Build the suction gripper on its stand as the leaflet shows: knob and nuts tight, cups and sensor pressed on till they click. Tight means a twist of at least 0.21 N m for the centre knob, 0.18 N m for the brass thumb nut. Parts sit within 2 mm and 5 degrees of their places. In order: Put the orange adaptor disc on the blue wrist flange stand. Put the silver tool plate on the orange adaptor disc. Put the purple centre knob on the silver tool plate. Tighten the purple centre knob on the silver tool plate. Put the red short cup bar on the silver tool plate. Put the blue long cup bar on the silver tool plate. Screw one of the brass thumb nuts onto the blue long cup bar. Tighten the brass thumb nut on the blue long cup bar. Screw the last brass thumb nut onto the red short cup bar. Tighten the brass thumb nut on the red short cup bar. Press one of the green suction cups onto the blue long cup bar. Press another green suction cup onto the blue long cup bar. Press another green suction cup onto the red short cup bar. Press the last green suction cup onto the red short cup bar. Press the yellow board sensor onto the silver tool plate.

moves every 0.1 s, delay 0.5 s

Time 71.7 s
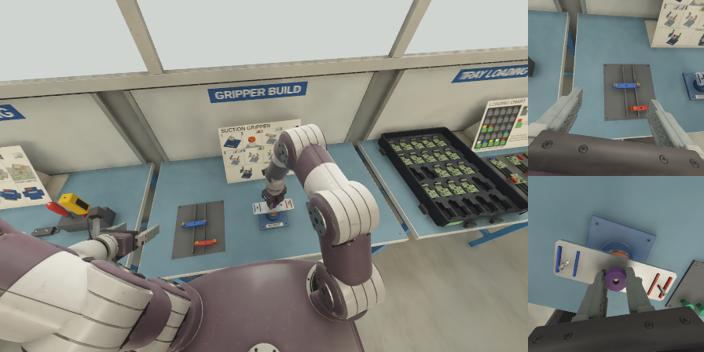C553 R508699357501600500581499558029e518578327 L401650311504575567600500494094e421542263

R501500498500456500500
R501499499500446499500
R501499499500444499500
R501499499500443499500
R501499499500443500500
R501499499500443500500
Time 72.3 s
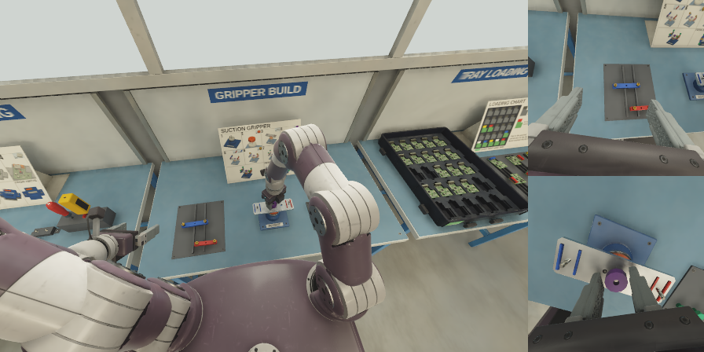C553 R508699357501600501572499569039e518578327 L401650311504575567600500494094e421542263

R501499499500443499500
R501500499500444499500
R501500499500444499500
R501499499500443499500
R501499499500443499500
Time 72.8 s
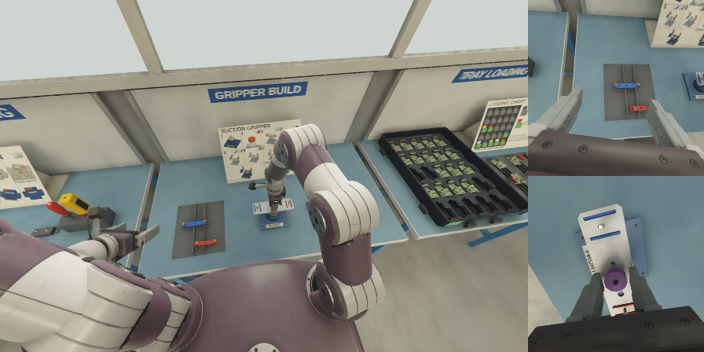C553 R508699357501600501480499598039e518578327 L401650311504575567600500494094e421542263

R501499499500443499500
R501499499500444499500
R500499499500444499500
R501500499500443499500
R501500499500443499500
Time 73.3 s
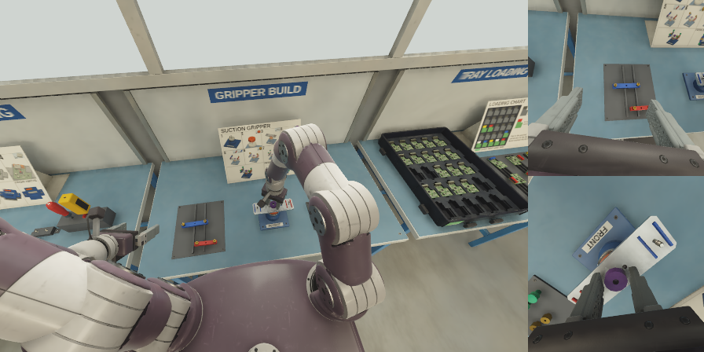C553 R509699357501600501406500534039e518578327 L401650311504575567600500494094e421542263

R501499499500444499500
R501499499500444499500
R501499499500444499500
R501499499500444499500
R501499499500443499500
